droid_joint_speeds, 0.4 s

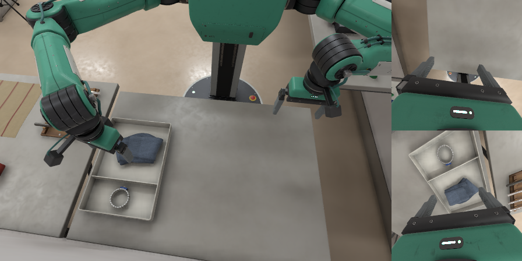R joints 96 43 -86 82 -87 99 -128, 674 -294 970, 0 0 -100, -23 -97 0, 107. L joints 91 50 -75 120 98 -103 71, 483 211 972, 0 -1 -100, 0 -100 1, 110. Torso joints 527. Base. Camera 864 -13 1514, -46 -10 -88, -15 99 -3

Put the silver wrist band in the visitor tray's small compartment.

[0.04, 0.25, 0.07, 0.49, 0.08, 0.08, 0.09, 0.00, 0.00, 0.00, 0.00, 0.00, 0.00, 0.00, 0.00, 0.00, 0.000, 0.000, 0.000, 0.000]
